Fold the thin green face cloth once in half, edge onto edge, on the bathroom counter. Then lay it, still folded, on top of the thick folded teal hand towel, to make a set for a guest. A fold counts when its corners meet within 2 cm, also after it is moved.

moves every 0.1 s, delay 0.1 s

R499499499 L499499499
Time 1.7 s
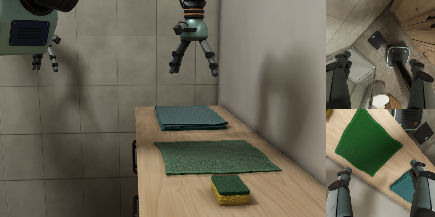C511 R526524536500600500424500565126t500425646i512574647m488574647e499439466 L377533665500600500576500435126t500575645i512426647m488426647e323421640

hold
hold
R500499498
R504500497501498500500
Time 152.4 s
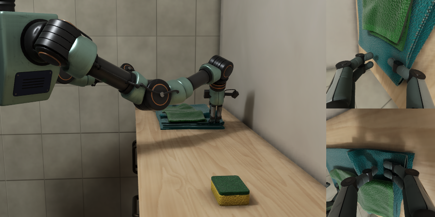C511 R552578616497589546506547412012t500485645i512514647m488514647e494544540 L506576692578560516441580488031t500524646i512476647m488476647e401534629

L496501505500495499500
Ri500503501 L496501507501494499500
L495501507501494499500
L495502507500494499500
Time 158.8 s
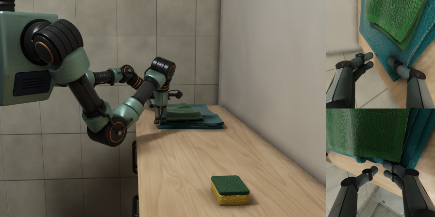C511 R499579618492588547515548414011t500485645i512512646m488514647e459571540 L505576698575559530446581478032t500525645i512476647m488476647e401537627

R501502495
R501501492i500504502
R501500490
R500501489i500507503
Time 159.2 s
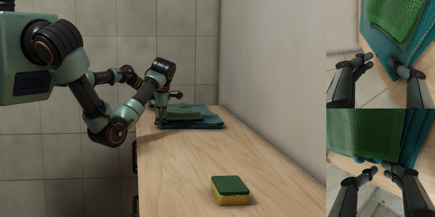C511 R499579616492588547515548414010t500485645i512511646m488514647e460572537 L505576698575559530446581478032t500525645i512476647m488476647e401537627

R500501488
R500500488i500508503
R500500489i500509503
R500501490i500510503
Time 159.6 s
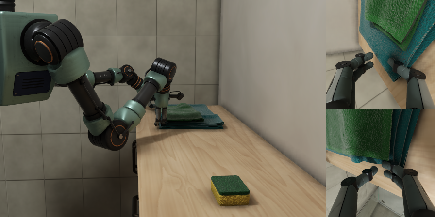C511 R500579611492588548515548414010t500485645i512511646m488514647e461573533 L505576698575559530446581478032t500525645i512476647m488476647e401537627

R500501493
Ri500511502
hold
Ri500512503
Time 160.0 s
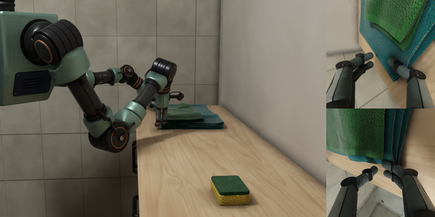C511 R500579610492588548515548414011t500485645i512512646m488514647e462574532 L505576698575559530446581478032t500525645i512476647m488476647e401537627

Lt500506501
hold
Ri500512503
hold
R500501498
R500501495i500512503
R500501492
R500501490i500512503
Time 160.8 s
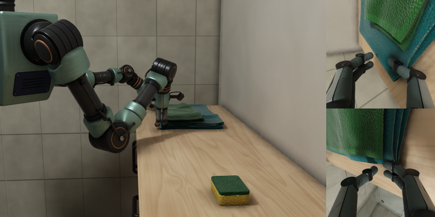C511 R500579608492588548515548414011t500485645i512513646m488514647e462574531 L505576698575559530446581478032t500525645i512476647m488476647e401537627

R500501491i500512504 L497501499t500505501
R500501494i500512504 L497496499
L497490499
Ri500512503 L497485499
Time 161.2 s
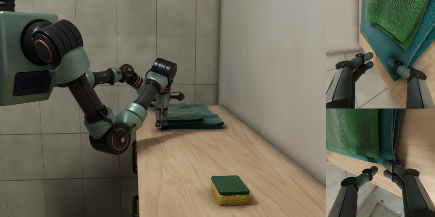C511 R500579606492588548515548414012t500485645i512514647m488514647e463574529 L504574698575559530445581478034t500527646i512476647m488476647e401538627

L495484498501501500500
L491486497501505499500t500499500
L486489495500508499500t500502499i500495500m500495500
L479491493500509499500t500509499i500486500m500486500
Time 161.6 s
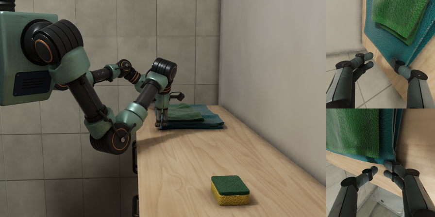C511 R500579606492588548515548414012t500485645i512515647m488514647e463574529 L501569697577558526445581482037t500529646i512475647m488476647e398542627

L475492489500510499500t500510499
L472494484500512499500
L473496479500514499500
L473499475500517498500t500501500
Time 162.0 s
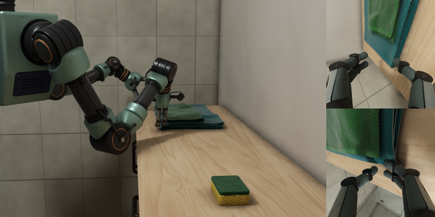C511 R500579606492588548515548414012t500485645i512515647m488514647e463574529 L490566691581557512443582492059t500539645i512463647m488463647e390552626

L473501471500519497500m500499500
Ri500510503 L473502470500519497500
L473503469500519497500
L474503469499519497500
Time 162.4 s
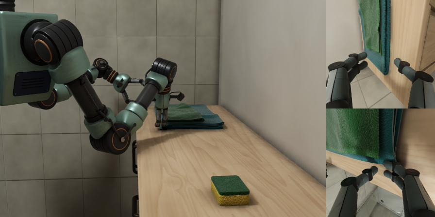C511 R500579606492588548515548414012t500485645i512515647m488514647e463574529 L478567678584554490447584507060t500539645i512462647m488463647e380560625

L475504470499519497500
L477505472498519497500
L481505472498519496500
L485506471497518495500
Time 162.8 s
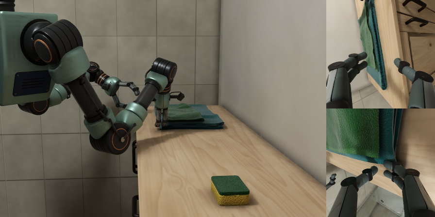C511 R500579606492588548515548414012t500485645i512515647m488514647e463574529 L468569665580549466455587520060t500539645i512462647m488462647e373564625

Ri500509502 L489507469497518495500
L492507471497517496500
L495506474498515497500
L497505480498511497500
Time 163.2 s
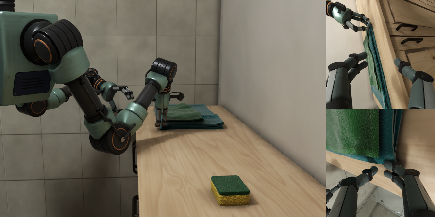C511 R500579606492588547515548414012t500485645i512514646m488514647e463574529 L464573652572543445466590526060t500539645i512462647m488462647e373565624

Ri500509503 L498503486499507498500
L498501492499504499500
hold
hold
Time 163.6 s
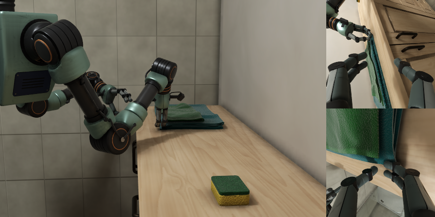C511 R500579606492588547515548414012t500485645i512514647m488514647e463574529 L463573649569540440470592527060t500539645i512462647m488462647e374565623

hold
hold
R499496498
R499490498t500495500i500513502m500504500
R498485499t500487500i500522501m500513500
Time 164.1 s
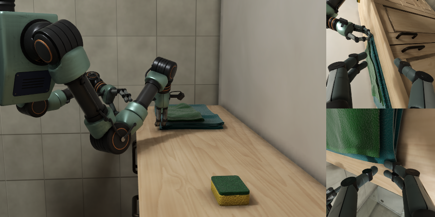C511 R500577606492588547515548414015t500484645i512519648m488514647e464574529 L464574649569540440470592527060t500539645i512462647m488462647e374565623

R496482499t500480500i500530498m500521500
R495484499t500480500i500530496m500520500
R495489499t500487500i500509498
R497494499i500496500
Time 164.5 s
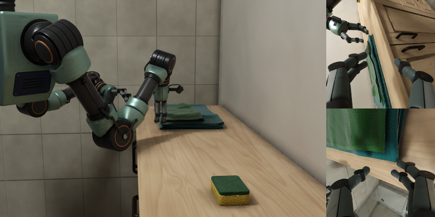C511 R498571606492588547515548413061t500463646i512548646m488535647e465572532 L464573649569540440470592527060t500539645i512462647m488462647e374565623

Ri500490501
hold
Rm500501500
R499498500
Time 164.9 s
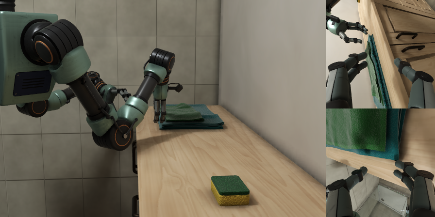C511 R498571606492588547515548413060t500461646i512539647m488537647e465572532 L464573649569540440470592527060t500539645i512462647m488462647e374565623

R499495500e501495500 L499496499e501495501
R499489499e501489499 L499489499e501488501
R499482499e501482499 L499482499e501481501
R499476499e501478501 L499476499e501477501
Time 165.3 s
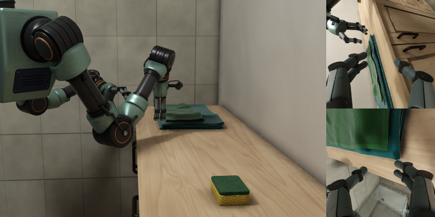C511 R498567606492588547515548413060t500461646i512539647m488538647e465568533 L464569649569540440470592527060t500539645i512462647m488462647e374561623

R499472499e503476502 L499472499e502476502
R499473499e503476502 L499472499e502477502
R500478499e502479501 L499477499e502478501
R500479499e501479500 L500479499e501478501
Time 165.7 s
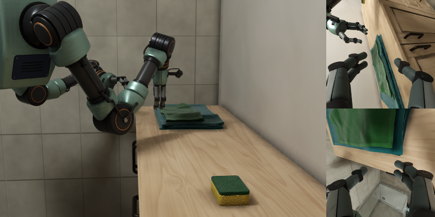C511 R498556606492588547515548414060t500461646i512539647m488538647e465558533 L463558649569540440470592527060t500539645i512462647m488462647e374551623

R499479499e500479500 L500480499e501478501
R499479499e500479500 L499479499e501478501
R499478499e501479500 L499478499e501478501
R499479499e501480500 L499479499e501479501
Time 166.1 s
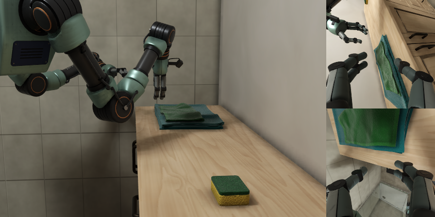C511 R498547606492588547515548413060t500461646i512539647m488538647e465549533 L464549649569540440470592527060t500539645i512462647m488462647e374542623

R499480500e500480500 L499480499e501479501
R499482499e500480499 L499481499e501479501
R499485499e498481497 L499485499e501479500
R499491499e499488498 L499491499e501486500
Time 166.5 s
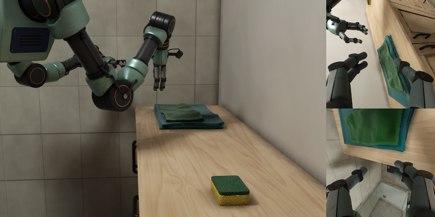C511 R498539606492588547515548413060t500461646i512539647m488538647e465541533 L464542649569540440470592527060t500539645i512462647m488462647e374534623

hold
hold
R500498500
hold
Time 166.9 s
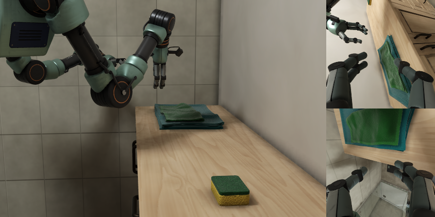C511 R498539606492588547515548413060t500461646i512539647m488538647e465540532 L464541649569540440470592527060t500539645i512462647m488462647e374533623

hold
hold
hold
hold
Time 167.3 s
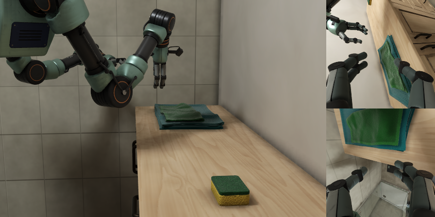C511 R498538606492588547515548413060t500461646i512539647m488538647e465540533 L464541649569540440470592527060t500539645i512462647m488462647e374533623

hold
hold
hold
hold
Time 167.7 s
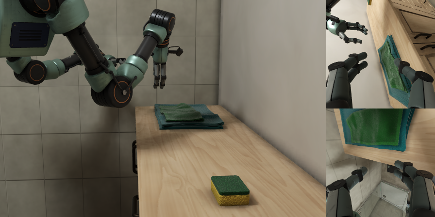C511 R498538606492588547515548413060t500461646i512539647m488538647e465540533 L464541649569540440470592527060t500539645i512462647m488462647e374533623

hold
hold
hold
hold
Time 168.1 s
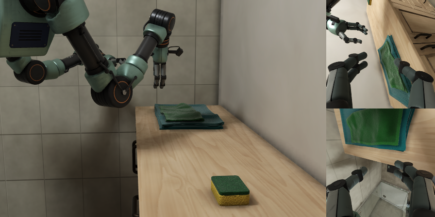C511 R498538606492588547515548413060t500461646i512539647m488538647e465540533 L464541649569540440470592527060t500539645i512462647m488462647e374533623

done
